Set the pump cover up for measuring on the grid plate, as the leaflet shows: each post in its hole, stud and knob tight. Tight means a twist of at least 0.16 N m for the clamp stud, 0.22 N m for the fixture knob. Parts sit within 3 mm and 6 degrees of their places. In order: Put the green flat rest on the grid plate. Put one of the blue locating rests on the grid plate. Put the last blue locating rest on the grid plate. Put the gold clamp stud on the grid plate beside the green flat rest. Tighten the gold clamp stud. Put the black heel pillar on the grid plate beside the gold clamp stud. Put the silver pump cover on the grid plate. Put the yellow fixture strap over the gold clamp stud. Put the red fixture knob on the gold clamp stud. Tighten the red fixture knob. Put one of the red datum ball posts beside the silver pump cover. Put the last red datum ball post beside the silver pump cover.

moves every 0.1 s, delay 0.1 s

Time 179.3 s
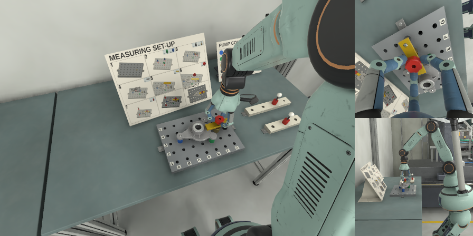C552 R540632350500600500433500426031t500476647i520511647m480512647e544514283 E482552

R500500501500554500500t500529484i467482476m534479475
R500500500500554500500
R500500500500554500500t500527485i467483477m531479476
R500499500500554500500
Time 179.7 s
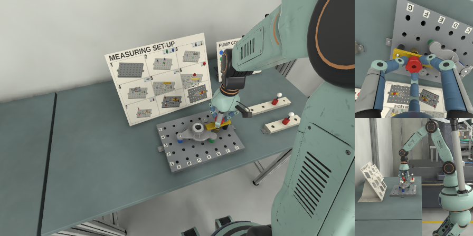C552 R540632350500600500400500499027t500479646i519510646m482512646e544514284 E482552

R500499500500554500500m531478476
R500500500500555501500
R500500500500555501500
R500499500499554500500
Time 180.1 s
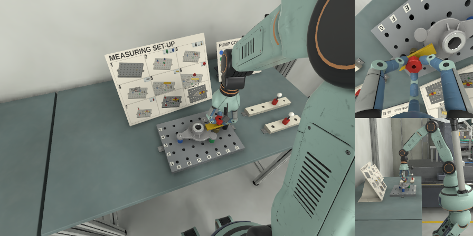C552 R540632350500600500431500573027t500479646i519510646m482512646e544514284 E482552

R500499500499554500500
R500500500500554500500
R500499500500555500500
R500499500500555500500
